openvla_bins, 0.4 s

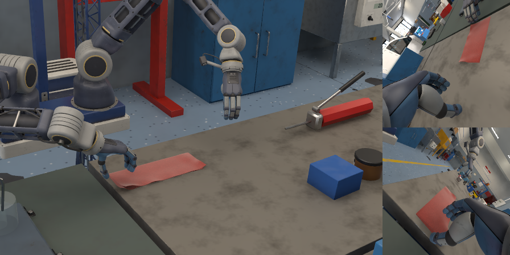R -193 110 1480, 10 84 54, 83 -37 43, 48, tips 12 9 105, 18 70 105, 3 70 105, -10 70 102. L 105 -47 1684, -5 89 45, -7 -46 89, 44, tips 12 -11 104, 18 -68 105, 3 -67 105, -10 -68 102. Camera 1720, 5 -89 -45

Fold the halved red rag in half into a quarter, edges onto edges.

127 146 137 128 130 127 155 128 128 128 128 128 128 128 128 128 128 128 128 128 128 128 128 128 128 140 128 128 128 128 128 128 128 128 128 128 128 128
